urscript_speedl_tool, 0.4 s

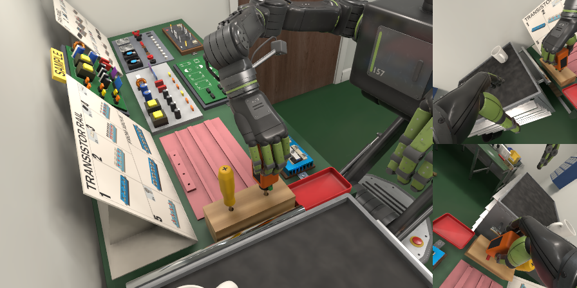R 57 447 436, 0 100 0, 49 0 -87, 39, tips 15 17 124, 21 71 126, 4 71 125, -12 70 122, -27 71 109. L 244 307 293, 0 100 0, 87 0 49, 96, tips 15 12 123, 21 -106 124, 4 -106 125, -13 -107 122, -28 -104 102. Base. Camera 1431, -7 68 73, 100 10 0

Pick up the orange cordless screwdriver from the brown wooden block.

speedl(in_tool([0.000, 0.000, 0.000, 0.00, 0.00, 0.00]), a=5) # right
rq_move(199) # right
set_thumb([0.010, 0.081, -0.034]) # right
set_index([-0.001, -0.049, -0.015]) # right
set_middle([0.002, -0.029, -0.008]) # right
set_ring([0.003, -0.013, -0.004]) # right
set_little([0.000, -0.007, 0.000]) # right
speedl(in_tool([0.000, 0.000, 0.000, 0.00, 0.00, 0.00]), a=5) # left
rq_move(0) # left
set_thumb([0.000, 0.000, 0.000]) # left
set_index([0.000, 0.000, 0.000]) # left
set_middle([0.000, 0.000, 0.000]) # left
set_ring([0.000, 0.000, 0.000]) # left
set_little([0.000, 0.000, 0.000]) # left
set_base([0.000, 0.000, 0.000])
